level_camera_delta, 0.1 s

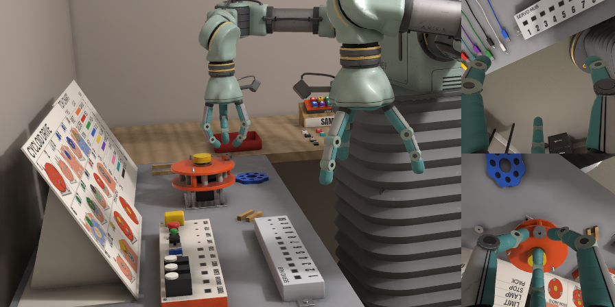R -31 362 1641, 0 100 0, 6 0 -100, 33, tips 0 -24 147, 21 12 147, -21 12 146. L 184 286 1077, 0 100 0, -21 0 98, 142, tips 0 82 147, 71 -41 147, -71 -41 147. Base. Camera 494, -1 23 97, 100 6 0

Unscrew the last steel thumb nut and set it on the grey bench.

R500501497500503500499t500500500i500500500m500500500 L500500500500500500500 B500500500
